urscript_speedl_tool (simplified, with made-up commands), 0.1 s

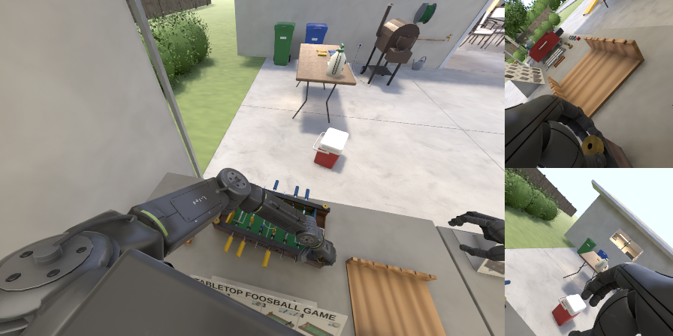R 471 385 138, 1 91 41, 2 -41 91, 38, tips 12 14 105, 20 64 105, 5 65 105, -8 34 56, -18 33 50. L 259 713 166, 0 100 0, -94 0 34, 18, tips 13 -25 104, 20 -54 105, 5 -56 105, -9 -36 47, -18 -35 43. Base. Camera 820, 0 75 66, 100 0 0

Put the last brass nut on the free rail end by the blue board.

right: speedl(in_tool([0.000, 0.000, 0.000, 0.00, 0.00, 0.00]), a=5)
right: rq_move(137)
right: set_thumb([0.000, 0.000, 0.000])
right: set_index([0.000, 0.000, 0.000])
right: set_middle([0.000, 0.000, 0.000])
right: set_ring([0.000, 0.000, 0.000])
right: set_little([0.000, 0.000, 0.000])
left: speedl(in_tool([-0.012, -0.008, 0.006, 0.00, 0.00, 0.00]), a=5)
left: rq_move(246)
left: set_thumb([0.000, -0.019, -0.001])
left: set_index([0.007, 0.012, 0.001])
left: set_middle([0.001, 0.013, -0.001])
left: set_ring([0.000, 0.000, 0.000])
left: set_little([0.000, 0.000, 0.000])
set_base([0.000, 0.000, 0.00])
